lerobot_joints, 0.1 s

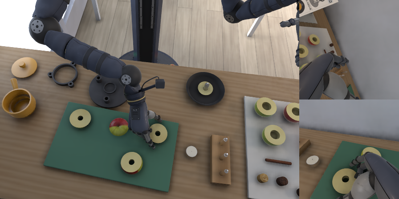R joints 56 25 -80 88 19 -54 106, 619 -2 31, 16 51 -84, 95 -30 0, 58, tips 15 -3 124, 15 96 126, 6 44 74, -10 41 66, -22 39 59. L joints 8 22 45 126 69 -83 81, 477 371 322, 58 -82 -1, -75 -53 39, 96, tips 15 12 123, 21 -106 124, 4 -106 125, -13 -107 122, -28 -104 102. Torso joints 760. Camera 868 -56 797, -44 5 -90, 5 100 3
{"right_j1.pos": 55.5, "right_j2.pos": 24.8, "right_j3.pos": -79.7, "right_j4.pos": 88.3, "right_j5.pos": 19.2, "right_j6.pos": -53.5, "right_j7.pos": 106.2, "right_grip.pos": 60, "right_thumb_x.pos": 15.0, "right_thumb_y.pos": -2.7, "right_thumb_z.pos": 124.4, "right_index_x.pos": 14.8, "right_index_y.pos": 96.3, "right_index_z.pos": 125.8, "right_middle_x.pos": 6.0, "right_middle_y.pos": 43.6, "right_middle_z.pos": 74.0, "right_ring_x.pos": -9.6, "right_ring_y.pos": 40.6, "right_ring_z.pos": 66.2, "right_little_x.pos": -21.8, "right_little_y.pos": 39.2, "right_little_z.pos": 59.2, "left_j1.pos": 8.1, "left_j2.pos": 21.7, "left_j3.pos": 44.7, "left_j4.pos": 125.7, "left_j5.pos": 69.1, "left_j6.pos": -82.9, "left_j7.pos": 81.0, "left_grip.pos": 100, "left_thumb_x.pos": 15.0, "left_thumb_y.pos": 12.0, "left_thumb_z.pos": 123.1, "left_index_x.pos": 21.1, "left_index_y.pos": -105.6, "left_index_z.pos": 124.2, "left_middle_x.pos": 4.0, "left_middle_y.pos": -106.2, "left_middle_z.pos": 125.3, "left_ring_x.pos": -12.6, "left_ring_y.pos": -106.9, "left_ring_z.pos": 121.5, "left_little_x.pos": -28.2, "left_little_y.pos": -104.4, "left_little_z.pos": 102.2, "t1.pos": 760.5}

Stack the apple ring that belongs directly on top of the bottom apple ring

{"right_j1.pos": 55.2, "right_j2.pos": 24.7, "right_j3.pos": -79.7, "right_j4.pos": 87.9, "right_j5.pos": 18.8, "right_j6.pos": -53.2, "right_j7.pos": 106.3, "right_grip.pos": 60, "right_thumb_x.pos": 15.0, "right_thumb_y.pos": -2.5, "right_thumb_z.pos": 124.5, "right_index_x.pos": 14.9, "right_index_y.pos": 96.4, "right_index_z.pos": 125.8, "right_middle_x.pos": 6.0, "right_middle_y.pos": 43.7, "right_middle_z.pos": 73.4, "right_ring_x.pos": -9.6, "right_ring_y.pos": 40.7, "right_ring_z.pos": 66.3, "right_little_x.pos": -21.6, "right_little_y.pos": 39.1, "right_little_z.pos": 59.2, "left_j1.pos": 8.1, "left_j2.pos": 21.7, "left_j3.pos": 44.7, "left_j4.pos": 125.7, "left_j5.pos": 69.1, "left_j6.pos": -82.9, "left_j7.pos": 80.9, "left_grip.pos": 100, "left_thumb_x.pos": 15.0, "left_thumb_y.pos": 12.0, "left_thumb_z.pos": 123.1, "left_index_x.pos": 21.1, "left_index_y.pos": -105.6, "left_index_z.pos": 124.2, "left_middle_x.pos": 4.0, "left_middle_y.pos": -106.2, "left_middle_z.pos": 125.3, "left_ring_x.pos": -12.6, "left_ring_y.pos": -106.9, "left_ring_z.pos": 121.5, "left_little_x.pos": -28.2, "left_little_y.pos": -104.4, "left_little_z.pos": 102.2, "t1.pos": 760.5}
